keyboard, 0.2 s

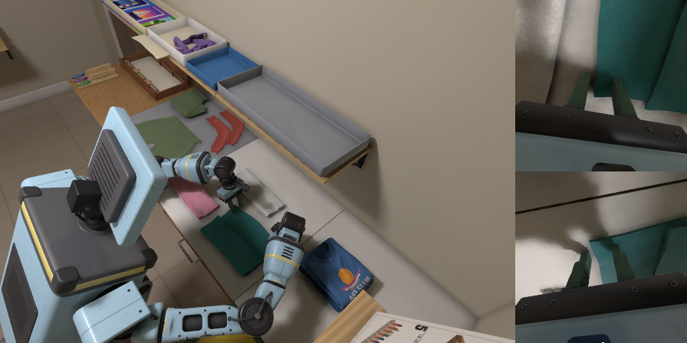R 106 1053 555, -18 96 19, -72 0 -69, 33. L -53 1053 716, 21 95 -22, -72 0 -70, 33. Base. Camera 1831, 3 75 66, 100 -3 0

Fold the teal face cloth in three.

R> f1 L> f1 x1
